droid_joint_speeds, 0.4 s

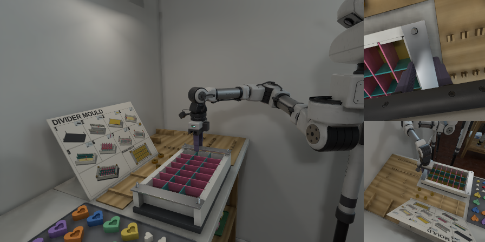R joints 64 103 -84 112 -75 91 49, 685 -50 81, 0 0 -100, 0 -100 0, 35. Torso joints 580. Base. Camera 401 711 397, 42 -88 -24, -91 -42 -3

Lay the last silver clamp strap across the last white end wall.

[0.00, 0.00, 0.00, 0.00, 0.00, 0.00, 0.00, 0.54, 0.000, 0.000, 0.000, 0.000]
